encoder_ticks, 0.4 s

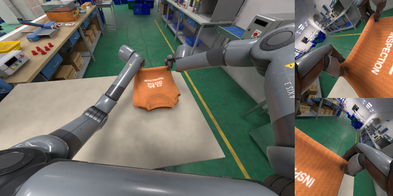R joints 103 38 -127 75 71 -18 73, 771 -92 130, 12 4 -99, 97 23 12, 4, tips 15 38 122, 24 57 124, 6 59 125, -13 50 121. L joints 42 13 -18 82 13 -74 13, 726 125 132, 12 6 -99, -96 25 -10, 3, tips 18 -35 124, 24 -54 126, 6 -54 126, -13 -48 121. Torso joints 628. Base. Head 5 52. Camera 125 7 576, 61 5 -79, 9 -100 0
3226,2479,598,2902,2852,1838,2884,4,15,38,122,24,57,124,6,59,125,-13,50,121,2526,2202,1838,2976,2197,1204,2199,3,18,-35,124,24,-54,126,6,-54,126,-13,-48,121,628,0,0,2048,2105,2641

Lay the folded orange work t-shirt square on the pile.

3180,2419,646,2789,3032,1798,2685,0,21,64,111,23,41,118,6,48,120,-13,50,121,2560,2197,1843,2892,2229,1227,2185,0,21,-65,110,22,-33,116,6,-42,119,-13,-48,121,627,0,0,2048,2104,2640
